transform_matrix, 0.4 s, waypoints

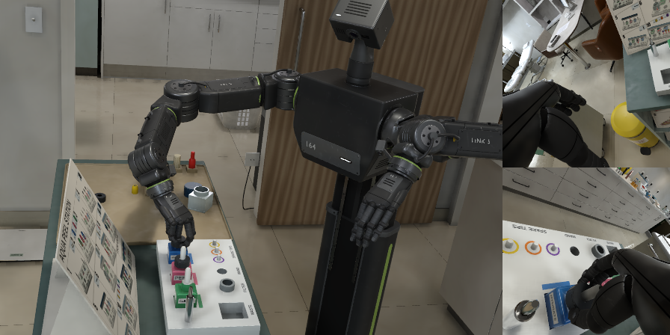R 553 -90 92, 0 -1 -100, -16 99 -1, 26, tips 13 20 104, 20 59 105, 5 59 104, -8 34 53, -17 33 48. L 454 344 289, 0 0 -100, -100 0 0, 81, tips 13 10 103, 18 -89 104, 3 -90 105, -11 -90 102, -24 -88 86. Base. Camera 1403 860 836, -69 -61 -39, -69 71 11
right matrix: -0.987 -0.160 -0.001 0.553 -0.160 0.987 -0.006 -0.090 0.002 -0.006 -1.000 0.092; gripper: 0.026; thumb: 0.013 0.020 0.104; index: 0.020 0.059 0.105; middle: 0.005 0.059 0.104; ring: -0.008 0.034 0.053; little: -0.017 0.033 0.048
left matrix: 0.001 -1.000 -0.003 0.454 -1.000 -0.001 -0.002 0.344 0.002 0.003 -1.000 0.289; gripper: 0.081; thumb: 0.013 0.010 0.103; index: 0.018 -0.089 0.104; middle: 0.003 -0.090 0.105; ring: -0.011 -0.090 0.102; little: -0.024 -0.088 0.086
base: 0.000 0.000 0.000

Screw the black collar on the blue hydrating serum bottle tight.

right matrix: -0.781 0.625 -0.004 0.552 0.625 0.781 -0.007 -0.090 -0.002 -0.008 -1.000 0.092; gripper: 0.011; thumb: 0.014 0.038 0.099; index: 0.019 0.049 0.103; middle: 0.005 0.049 0.102; ring: -0.008 0.034 0.051; little: -0.017 0.033 0.045
left matrix: 0.001 -1.000 -0.001 0.453 -1.000 -0.001 -0.001 0.344 0.001 0.001 -1.000 0.289
base: 0.000 0.000 0.001
